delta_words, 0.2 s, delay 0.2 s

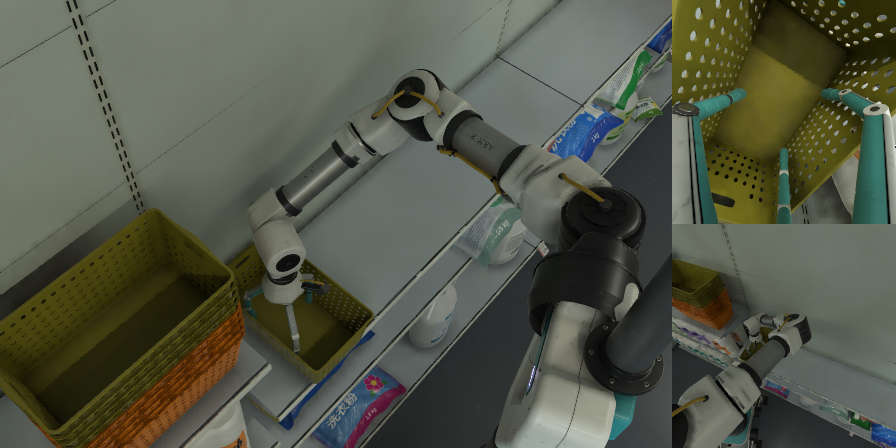R -73 1394 708, 0 100 0, -67 0 -75, 127, tips 0 -70 199, 60 35 200, -61 35 200. Base. Camera 1443, 2 82 57, 100 -2 0

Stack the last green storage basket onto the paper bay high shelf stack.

R down 13 tipaway 0 open 1t500500500i500500500m500500500 B500500500
